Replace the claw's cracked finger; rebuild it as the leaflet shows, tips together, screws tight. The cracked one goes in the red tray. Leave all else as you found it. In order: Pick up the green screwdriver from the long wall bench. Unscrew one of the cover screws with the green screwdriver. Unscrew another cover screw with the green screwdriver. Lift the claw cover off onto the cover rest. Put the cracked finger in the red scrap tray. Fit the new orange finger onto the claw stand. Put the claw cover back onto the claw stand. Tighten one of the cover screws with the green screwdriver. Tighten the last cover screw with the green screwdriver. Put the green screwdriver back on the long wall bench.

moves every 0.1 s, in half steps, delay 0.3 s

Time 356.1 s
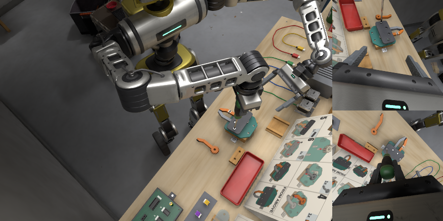C561 R539669337501600502471499596029e468609322 L572696362429565473465500593110e601637444

R497508501499378502500
R497508501500378500500e503512497
R496508498502378501500e501510498
R498508499502378501500
R498506499500382500500
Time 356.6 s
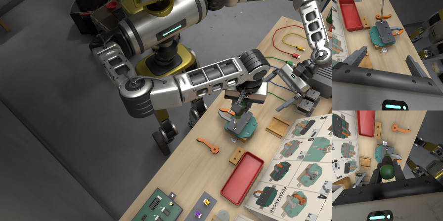C561 R538669338499600501401499515029e469614320 L572696362429565473465500593110e601637444

R498506499500396500500
R498504499500422500500
R500496500500472500500
R502486501502524501500
R504484502502572501500
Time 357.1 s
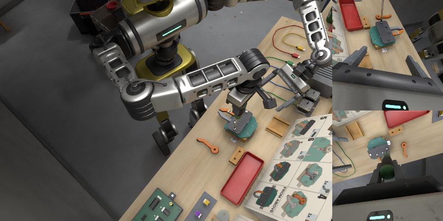C561 R538669337498600499435498424029e469616320 L572696362429565473465500593110e601638444

R502492501500604500500
R502500501500618500500
R503500499500620500500e497482503
R503500499500620500500
R502500501500620500500
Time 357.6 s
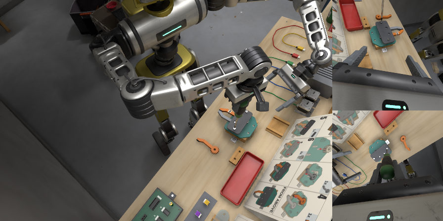C561 R538667338498600501407498464029e469615321 L572696362429565473465500593110e601638444

R501500498500620500500
R502498496500622500500
R501500498500622500500
R501500498500620500500
R501500498500620500500e497474507
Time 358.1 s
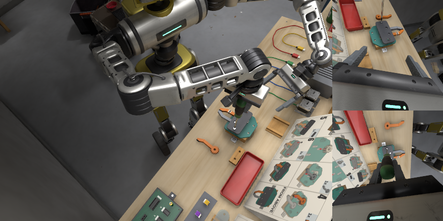C561 R539667337500600502427498568029e468611321 L572696361429565473464500593110e601637444

R501498498500620500500
R499498497500620500500
R499500497500620500500
R499500497500622500500
R498500499500622500500
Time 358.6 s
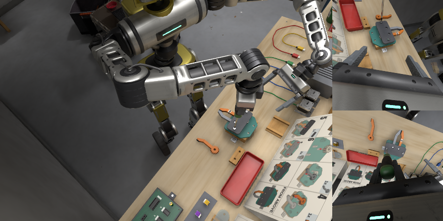C561 R539667337502600501529498596029e467605322 L572696361428565473465500593110e601637444

R498500499500620500500e503470519
R497500501500620500500
R497498501500620500500
R497498501502618501500
R497500501502598501500
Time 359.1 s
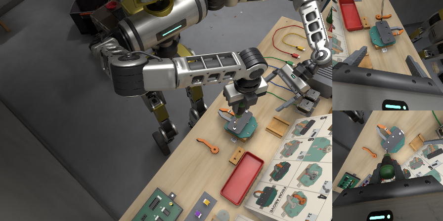C561 R539667336502600499599498516029e467599326 L572696361428565473465500593110e601637444

R497500501500574500500
R499500502500540500500
R500500500500514500500
hold
hold
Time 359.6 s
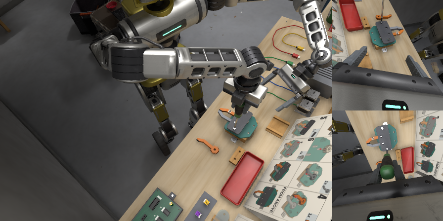C561 R538667337501600498575498434029e468593330 L572696361428565473465500593110e601637444

R500510500500484500500
R499520497500464500500
R501516498500428500500
R503508499502398501500
R503508499502382501500
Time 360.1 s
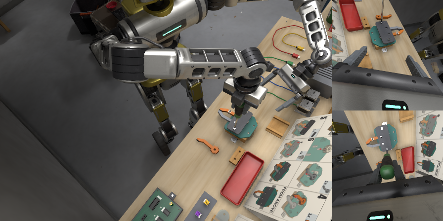C561 R538668337501600498579498438029e469593330 L572696362429565473464500593110e601637444

R502506501502378501500
R501506503502378501500
R501506503502378501500e499524487
R501506503502378501500
R501506503502378501500
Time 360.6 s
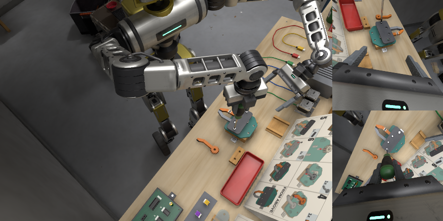C561 R539669336502600499595498530029e468600325 L572696362429565473464500593110e601637444

R499506502502378501500
R498506504502378501500
R498506504500378500500
R498506504499378502500
R497506501499378502500
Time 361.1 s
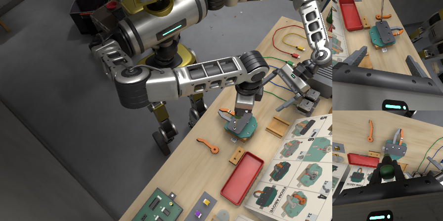C561 R539669337502600501515498599029e468606322 L572696362429565473464500593110e601637444

R497506501499378502500e503514497
R496506500499378502500e503512499
R496506500499378502500e503514499
R496506498499378502500e503516497
R496506498499378502500e502514496
